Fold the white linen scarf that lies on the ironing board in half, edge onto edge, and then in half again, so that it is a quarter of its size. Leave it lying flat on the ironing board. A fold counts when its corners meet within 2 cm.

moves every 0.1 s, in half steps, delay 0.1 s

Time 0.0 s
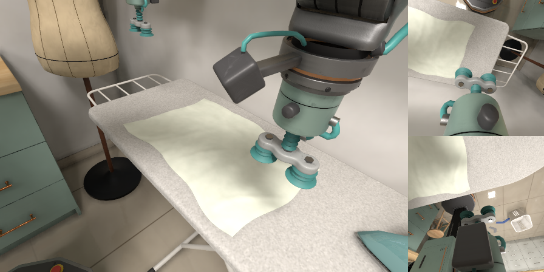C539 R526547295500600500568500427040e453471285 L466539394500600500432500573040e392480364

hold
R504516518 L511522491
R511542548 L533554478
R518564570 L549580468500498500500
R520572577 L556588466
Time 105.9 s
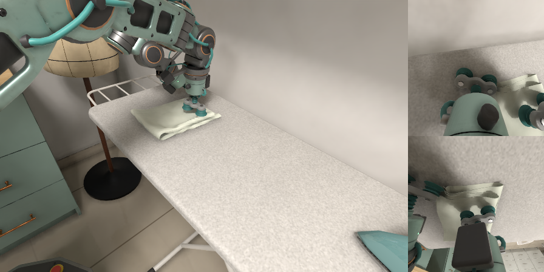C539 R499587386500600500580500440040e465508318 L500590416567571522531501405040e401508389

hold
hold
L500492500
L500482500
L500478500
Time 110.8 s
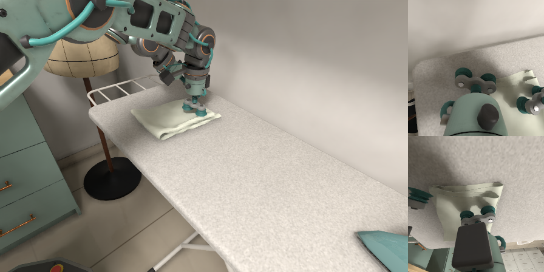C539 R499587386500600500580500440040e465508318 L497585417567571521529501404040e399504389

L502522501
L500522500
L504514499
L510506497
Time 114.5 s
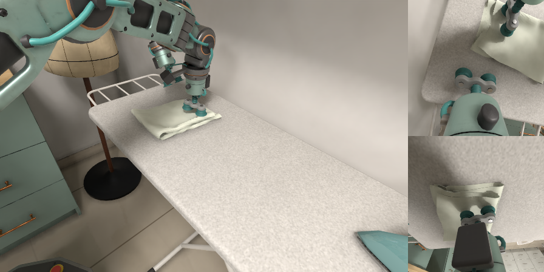C539 R499587386500600500580500440040e465508318 L482584420536587466428503431040e395515400

hold
hold
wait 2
L501498498
hold
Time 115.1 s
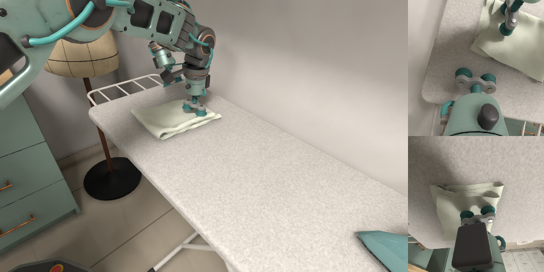C539 R499587386500600500580500440040e465508318 L483584419536587466427503431040e395515400

hold
hold
R477502494500506500500
R455508489500512500500
R453510490500512500500e497482490
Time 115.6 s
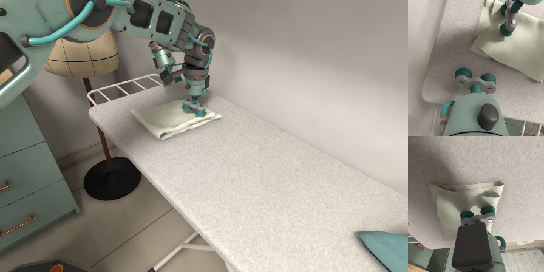C539 R496588386500600500578500438040e464506317 L483584419536587466427503431040e395515400

R465514492500510500500e502494494
R480516495500506500500
R492516497
R500516500
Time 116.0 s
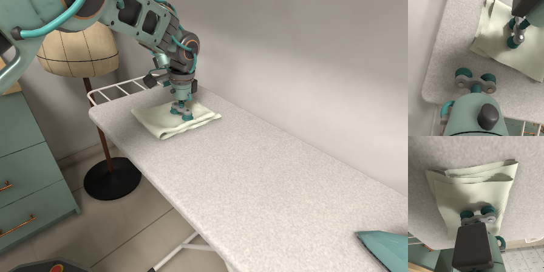C539 R490590384500600500575500433040e464505316 L483584419536587466427503431040e395515400

R500514500
R499510497
R497506497
R495502496
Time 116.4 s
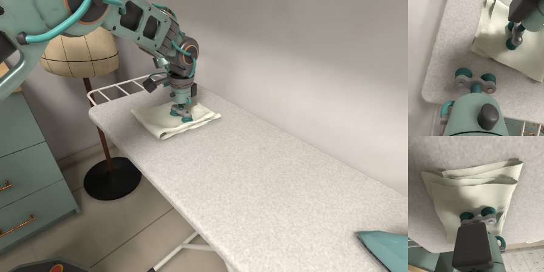C539 R490593384500600500575500433040e465506316 L483584419536587466427503431040e395515400

R495502496
R497502497
hold
hold
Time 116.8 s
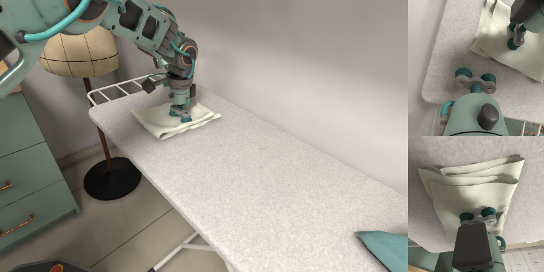C539 R489593384500600500575500433040e465505316 L483584419536587466427503431040e395515400

R500504500
hold
R499504497
R497504497
R495502496
R496502494
hold
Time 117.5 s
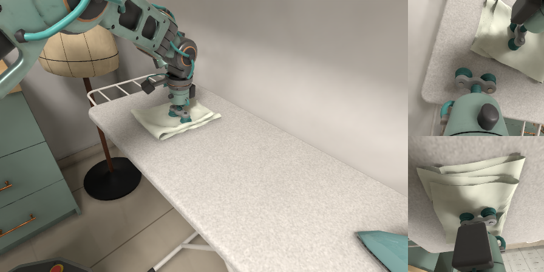C539 R489593383500600500575500433040e465505316 L483584419536587466427503431040e395515400

hold
R498502499
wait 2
R497504497
R493504495
R493502495
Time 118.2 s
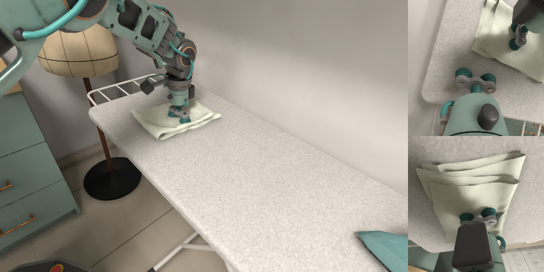C539 R488593382500600500575500433040e465504315 L483584419536587466427503431040e395515400

R494502494
hold
hold
hold
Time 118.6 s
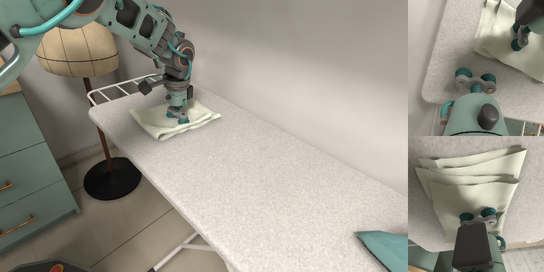C539 R487593382500600500575500434040e465503315 L483584419536587466427503431040e395515400

R498502499
R498500499
R500496500
R503496503
R504500506
R506502506
